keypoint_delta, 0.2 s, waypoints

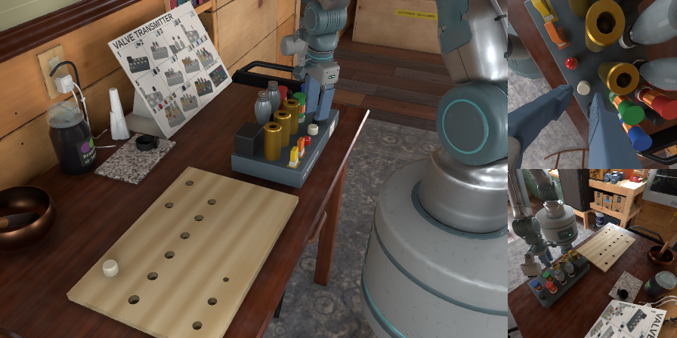R 155 573 1048, -3 100 7, -44 -8 90, 33. Camera 696, 0 59 80, 100 0 0

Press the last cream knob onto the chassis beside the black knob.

R488448486501501500500501499
